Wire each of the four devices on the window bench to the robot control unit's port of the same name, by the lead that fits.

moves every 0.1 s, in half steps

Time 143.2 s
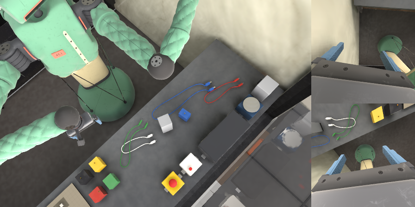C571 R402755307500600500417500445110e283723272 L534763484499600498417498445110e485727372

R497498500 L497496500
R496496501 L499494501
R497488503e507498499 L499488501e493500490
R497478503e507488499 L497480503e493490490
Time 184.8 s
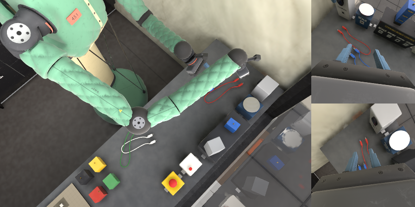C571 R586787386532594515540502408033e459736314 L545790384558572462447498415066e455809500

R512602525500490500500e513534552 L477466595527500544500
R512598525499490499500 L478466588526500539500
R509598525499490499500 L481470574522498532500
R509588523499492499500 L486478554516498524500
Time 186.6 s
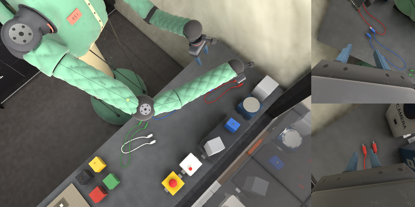C571 R591822394529594518550501413033e461749330 L540783406530593480447498415066e465805500

R497512497499498499500
R499530496499496499500
R497538497e507508530
R499532499
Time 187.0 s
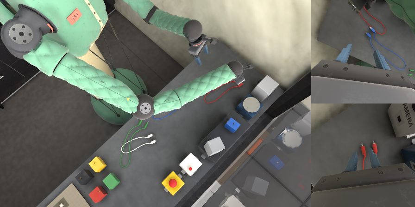C571 R591827394529594518551500414033e461750332 L540783406530593480447498415066e465805500

R499528499
R494526500
R496514499
R497502500
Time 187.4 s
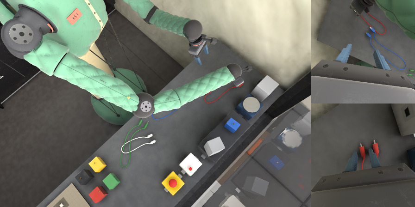C571 R591833393529594518551500414033e461752334 L540783406530593480447498415066e465805500

hold
hold
R496496499500498500467
hold
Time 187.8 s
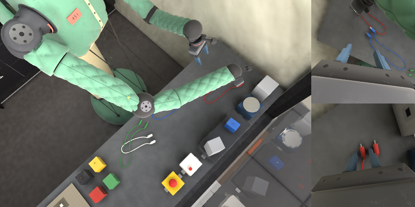C571 R591833393529594518552500415033e461752335 L540783406530593480447498415066e465805500

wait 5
R497496500
hold
hold
R497492500
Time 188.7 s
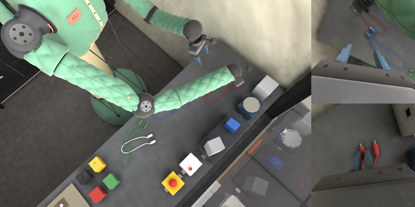C571 R591833393529594518552500415011e461752335 L540783406530593480447498415066e465805500

R496468499500502500500
R491444492500504500500
R469438466500510500500
R443448438500518500500e464494423
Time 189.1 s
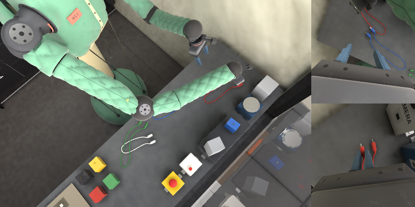C571 R589825391530594517549500413011e459750328 L540783406530593480447498415066e465805500

R426462419501524499500e445500407
R421474415501526499500
R418482412501526501500
R420482410500526503500
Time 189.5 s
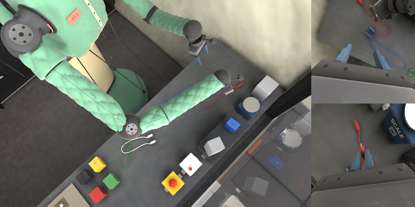C571 R574819374533594512533500405011e445751307 L540783406530593480447498415066e465805501

R420482410501528501500e431504427
R420482416500528500500e430500431
R420482413500526500500e429500436
R416486412499526501500e426500439
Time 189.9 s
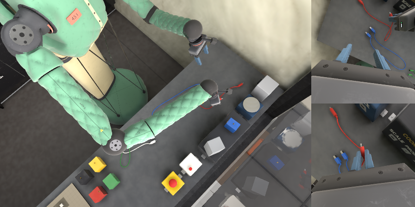C571 R558815356535594505513500401011e428751291 L540783406530593480447498415066e465805501

R418488412501526501500e426500444
R420490413500528500500e424498449
R418492412500528500500e422496451
R417494413500528500500e422494454
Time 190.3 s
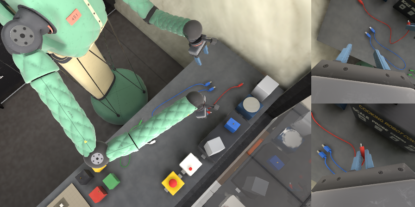C571 R541814337535594498493501400011e410750278 L540783405530593480447498415066e465805501

R421494415500526500500
R420498416499526501500
R420498416499528501500
R418500415500528500500e422486466 L500498503
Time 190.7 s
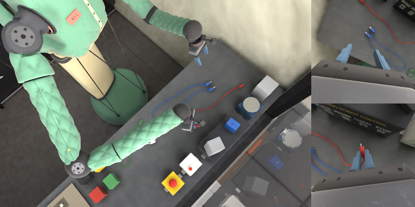C571 R524813319534594491474500403011e392748270 L540783405530593480447498415066e465805501

R418502415500528500500e423480467
R418504415501526501500
R420506416501526501500
R420508413499528501500
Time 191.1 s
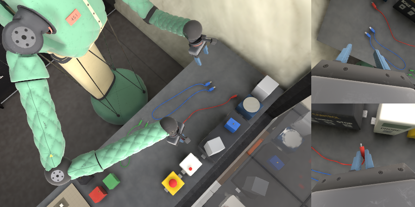C571 R507815301531594486456501410011e374744263 L540783405530593480447498415066e465805501

R421508415499528501500
R420508413499526501500e429472481
R418506415500526500500e431468482
R418508415500526500500e433470485
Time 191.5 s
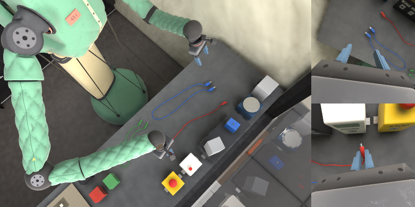C571 R491817282528594480439501421011e357738258 L540783405530593480447498415066e465804501

R433516420500524500500e448480491
R447526423499522501500e465490496
R477532444499514501500e493504501
R500532460
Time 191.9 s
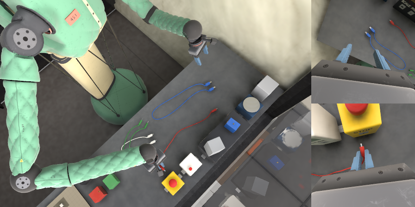C571 R480822267524594476428501430011e348734257 L540783405530593480447498415066e465805501

R508520483499502499500
hold
hold
hold
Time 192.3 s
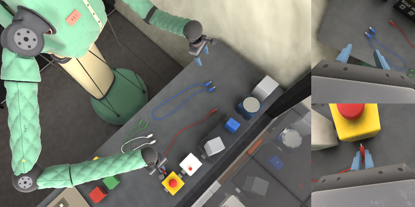C571 R481825264524594475428501431011e348735257 L540783405530593480447498415066e466805501

hold
R500496503
R503498506
hold
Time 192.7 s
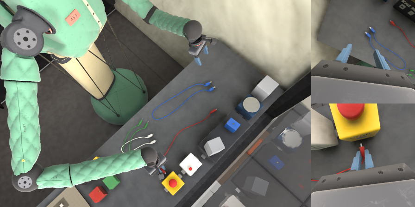C571 R481825265524594475428501431011e349735257 L540783405530593480447499415066e466805501

R499496504
hold
hold
R499494496501500501500
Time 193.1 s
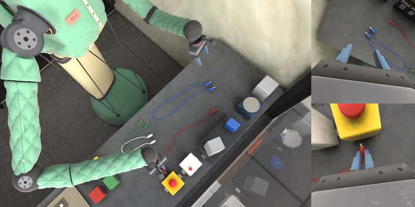C571 R481825265524594475428501431011e349735257 L540783405530593480447498415066e466805501

R497494489
R500494486
R503496491
R504496496
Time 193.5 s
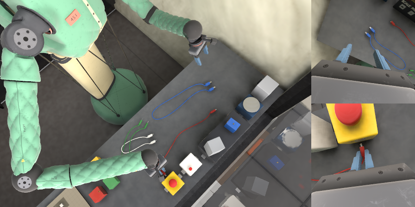C571 R481825262524594476428501431011e349735257 L540783405530593480447499415066e466805501

hold
hold
hold
R501494501
R504492499
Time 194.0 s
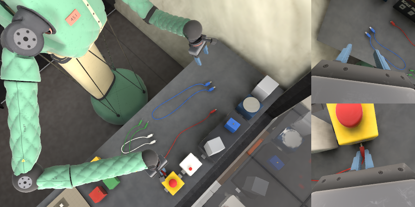C571 R482825262524594476428501431011e349735257 L540783405530593480447498415066e465805501

R508494494
R510496490
hold
R504496499
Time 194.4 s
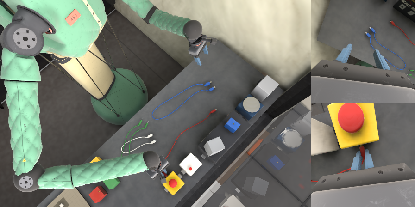C571 R483825260523594476427501431011e350735257 L540783405530593480447498415066e466805501

hold
hold
R504496496
R507496493
R507496493
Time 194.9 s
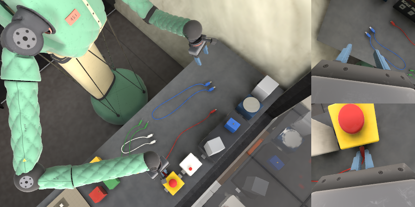C571 R484825260523594477428501431011e351735257 L540783405530593480447498415066e466805501

R507496493
hold
hold
hold
R499496501
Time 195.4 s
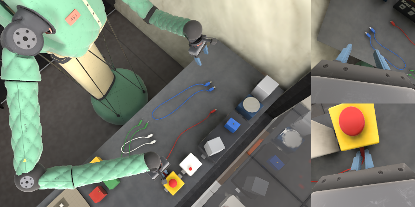C571 R484825259523594476428501431011e351735257 L540783405530593480447498415066e466805501

R496496504
hold
hold
hold
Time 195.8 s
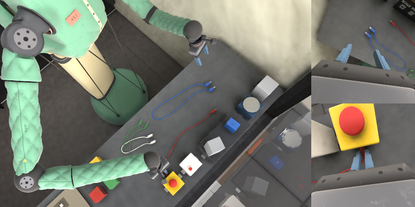C571 R484825259524594476428501431011e350735257 L540783405530593480447498415066e466805501

R497494506499500501518 L504504482500490500467
L511512457500480500500
R496496504501500501500 L516520432500470500500
R496492501 L520526419500462500500
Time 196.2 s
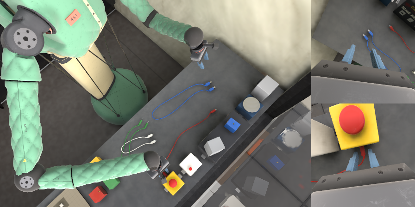C571 R484825260523594476428500431029e350735257 L542786397532593484458498409036e466805491

R494480506 L522532409500458500500
R492462511 L520538414499456499500
R487446516 L520544414499456499500
R485440519 L519550421499456499500
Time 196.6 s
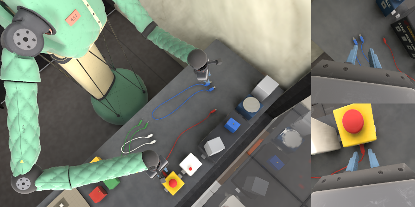C571 R482818261523594476428500431029e348733256 L547794379535594494488498401033e463805470

R486448517 L519552421499456499500e495482402
R490460513 L516556421500456500500e493478404
R494476509 L518560422500456500500e493474401
L516564423499456499500e492470403
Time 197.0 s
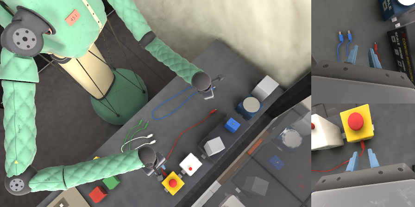C571 R480810263523594476428500431029e346729255 L551806362535594506520499402033e461801451

L515562431499458499500e496468412
L513556440500464497500
L509544456499472499500
L505530472499480499500
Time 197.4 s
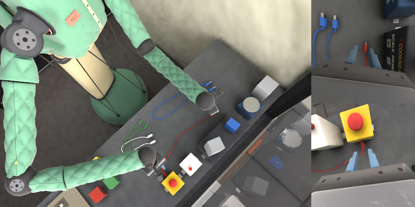C571 R480811263523594476428500431029e346729255 L553819348532593515545499411033e459796437

L503514486499488499500
hold
R500496503
hold
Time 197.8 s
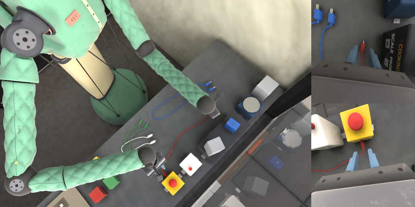C571 R480810263523594476428500431029e346729255 L554821346532593516549498413033e459795434

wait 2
L501496504
L500496506
L500496506
hold
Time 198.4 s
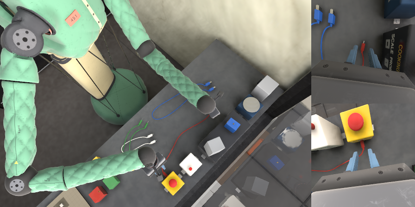C571 R480810263523594476428500431029e346729255 L554821347532593516549498413033e459795434

hold
hold
L499514499
L497530497
L496538499
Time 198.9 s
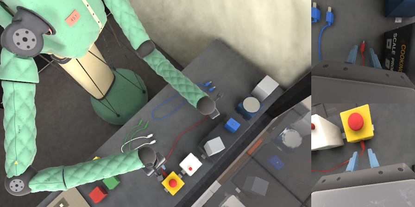C571 R480810263523594476428500431029e346729255 L554824346532593516549498413033e459795434

L497534500
L499532501
L499528501
L499514501
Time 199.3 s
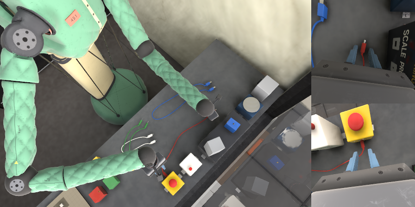C571 R480810263523594476428500431029e346729255 L554831346532593516549498413033e457795434

hold
L500496503
hold
L500496503500500500467
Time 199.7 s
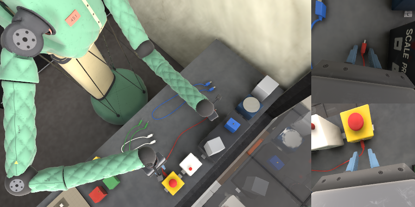C571 R480810263523594476428500431029e346729255 L554832346532593516549498413033e457796434

hold
hold
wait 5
L497494503
L497472500500502500500
